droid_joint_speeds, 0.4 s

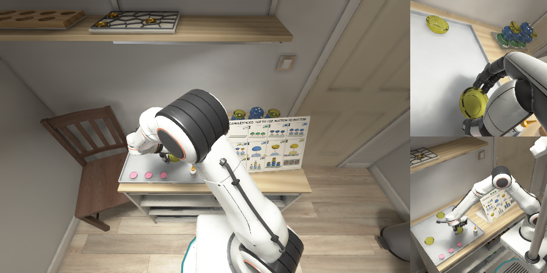R joints -50 34 106 -65 65 112, 505 321 75, 1 0 -100, 69 -72 1, 68, tips 22 21 177, 34 110 178, 9 111 178, -15 61 79, -31 60 72. Torso joints 586. Base. Head 0 50. Camera 17 158 828, 64 0 -77, 0 -100 0

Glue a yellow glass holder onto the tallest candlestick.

[0.29, -0.06, -0.12, -0.03, -0.04, -0.32, 0.61, 0.000, 0.000, 0.000, 0.000, 0.000, 0.000, 0.000, 0.000, 0.000, 0.000, 0.000, 0.000, 0.000, 0.000, 0.000, 0.000, 0.000, 0.000, 0.000, 0.00, 0.00]
